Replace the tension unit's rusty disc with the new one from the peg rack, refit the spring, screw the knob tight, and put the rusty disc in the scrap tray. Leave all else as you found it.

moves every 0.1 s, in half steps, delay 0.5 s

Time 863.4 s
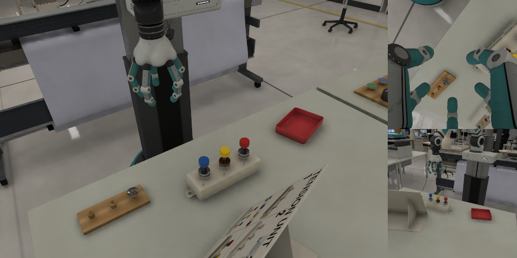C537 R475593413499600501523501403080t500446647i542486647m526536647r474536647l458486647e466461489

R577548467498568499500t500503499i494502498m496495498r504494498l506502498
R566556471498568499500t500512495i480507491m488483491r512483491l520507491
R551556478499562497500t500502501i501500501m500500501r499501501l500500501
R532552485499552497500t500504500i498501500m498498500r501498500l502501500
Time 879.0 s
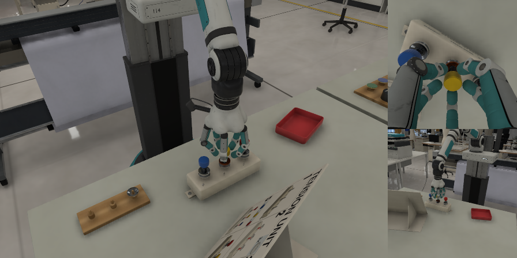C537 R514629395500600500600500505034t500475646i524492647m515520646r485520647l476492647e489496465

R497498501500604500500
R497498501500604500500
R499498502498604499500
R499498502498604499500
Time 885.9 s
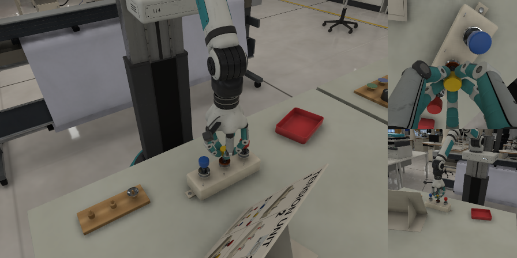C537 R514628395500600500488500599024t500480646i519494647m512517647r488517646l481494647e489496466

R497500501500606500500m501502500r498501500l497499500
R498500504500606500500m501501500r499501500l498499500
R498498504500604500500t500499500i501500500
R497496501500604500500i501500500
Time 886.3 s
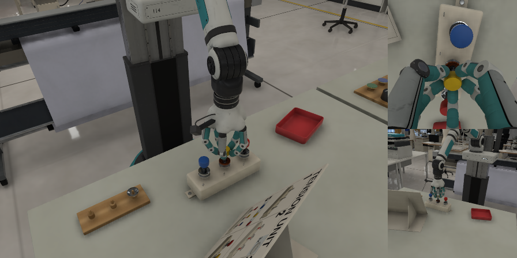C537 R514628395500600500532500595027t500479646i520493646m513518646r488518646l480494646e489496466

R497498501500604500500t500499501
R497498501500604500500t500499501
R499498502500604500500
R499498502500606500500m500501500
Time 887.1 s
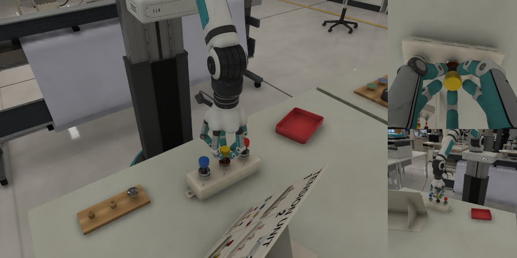C537 R514628395500600500594500467034t500475647i524492646m515520646r485520646l476493646e489496466

R497498501498604499500
R497498501501604498500
R497498501501606498500
R497498501500606500500
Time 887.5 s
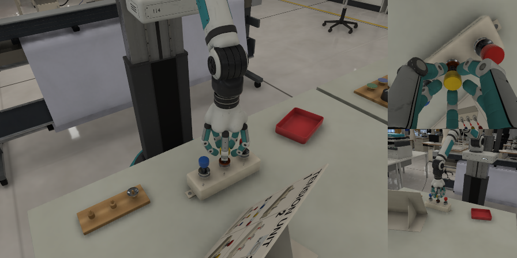C537 R514628395499600500542500409034t500475647i524492646m515521646r485520646l476493646e489496466

R497498501500604500500
R499498502500604500500
R499498502500604500500
R499498502500604500500
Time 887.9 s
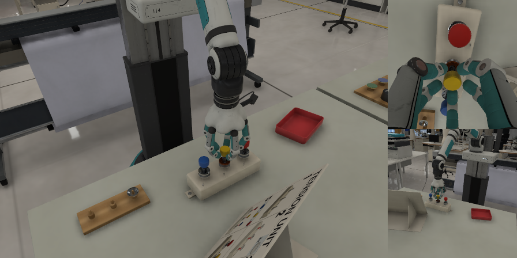C537 R514628395500600500465500406034t500475647i524492646m515521646r485520646l476493646e489496466

R497498501500604500500
R497498501500606500500
R497498501500606500500
R497498501499604502500
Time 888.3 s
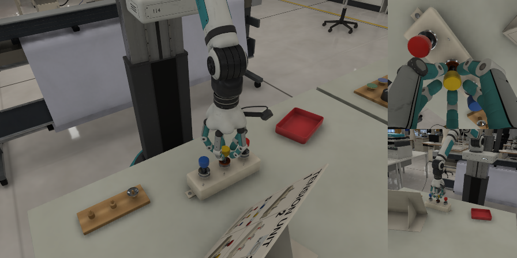C537 R514628395500600500409500459034t500475647i524492646m515521646r485520646l476493646e489496466

R497498501499604502500
R499498502498576499500
R499498502498534499500
R499498502500508500500
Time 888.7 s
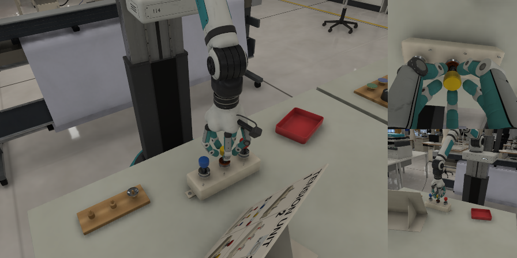C537 R514628395500600501407500537034t500475647i524492646m515521646r485520646l476493646e488496466

hold
R497498501
hold
Rt500503500i498500500m499498500r501499500l501500500
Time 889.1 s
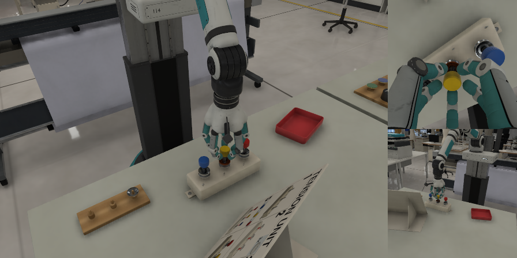C537 R514628395500600500447500585034t500475647i524492646m515521646r485520646l476493646e489496466

Rt500505500i496501500m498496500r503497500l504501500
R499498502500498500500t500505500i496501500
R499498502500496500500t500505500i496502500m497496500r503496500l504501500
R497498501500484500500t500504500i495502500m497496500r502496500l504501500
R497498501500448500500t500501500i499500500m499499500r500499500l501500500
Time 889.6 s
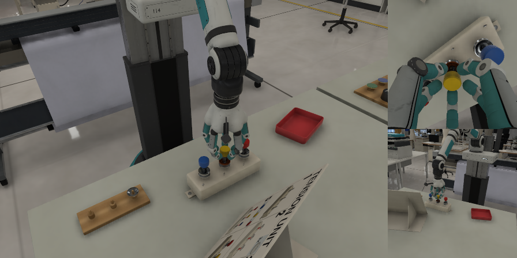C537 R514628395500600500448500585034t500475647i524492646m515521646r485520646l476493646e489496466

R497498501500412500500t500505497i494502497m497495497r504495497l506502497
R499500502500398500500t500509494i489503493m494490493r508490493l511504493
R499498502500396500500t500512493i485504491m492487491r510488491l514506491
R497498501501396498500t500511494i486504492m493488492l513505492
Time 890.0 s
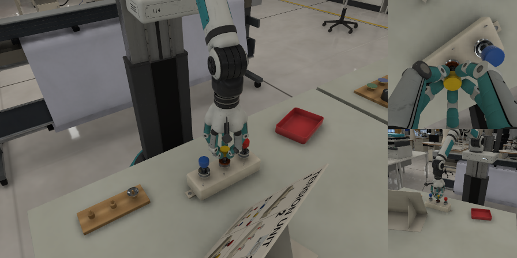C537 R514628395500600500445500584025t500480647i520494647m512517647r488517647l480493647e489496466

R497496501501394498500l512505493
R497496501500394500500i487504493
R497496501500396500500
R497496501500396500500
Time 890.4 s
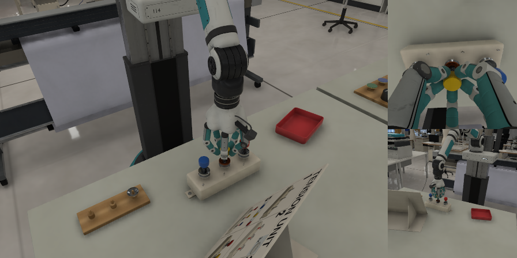C537 R514628395499600500406499534022t500481646i518494646m511516646r488516646l481494646e489496466

R497496501500396500500
R497496501500394500500
R497496501501394498500
R497496501501396498500
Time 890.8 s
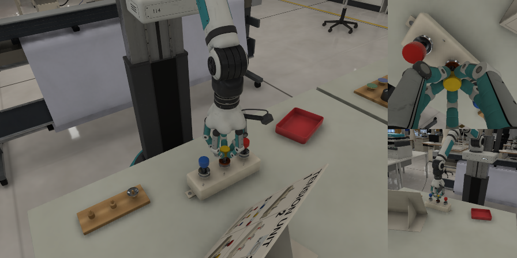C537 R514628395500600500410500457022t500481646i518494646m511516646r489516646l482494645e489496466

R497496501500396500500
R497496501500394500500
R497496501500394500500
R497496501500396500500
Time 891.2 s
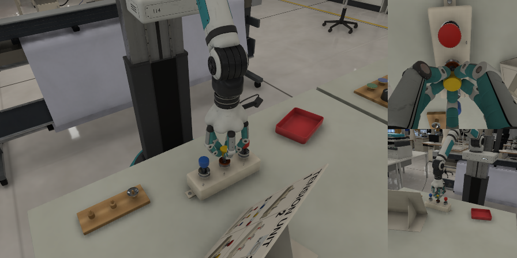C537 R514628395500600500468500405022t500481646i518494646m511516646r489516646l482494645e489496466

R497496501500396500500
R497496501500396500500l511506494
R497496501498396499500
R498496499498394499500
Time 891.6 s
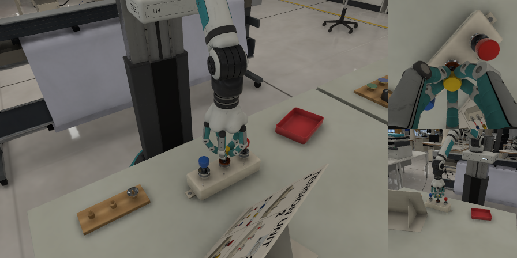C537 R514628395500600500545500411022t500481646i518494646m511516646r489516646l482494645e489496466

R498496499500394500500
R500496500500396500500
R500496500500396500500
R499496502500396500500
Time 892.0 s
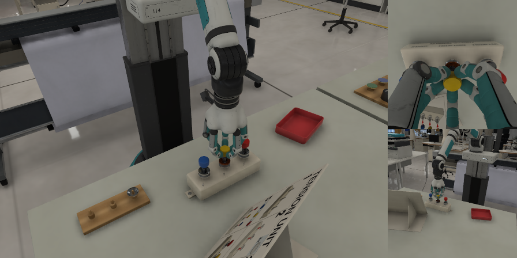C537 R514628395500600500595500469022t500482646i518494646m511516646r489516646l482494645e489496466

R499496502500394500500
R499496502500394500500
R499496502500396500500
R499496502500398500500
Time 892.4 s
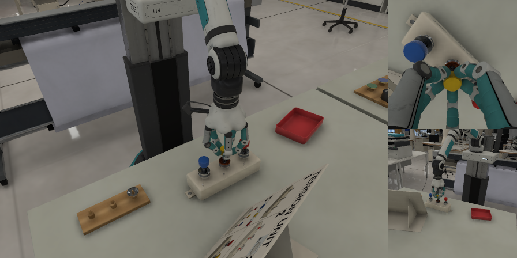C537 R514628395500600500589500546022t500482646i518494646m511516646r489516646l482494645e489496466

R499496502500426500500
R497496501501468498500
hold
hold
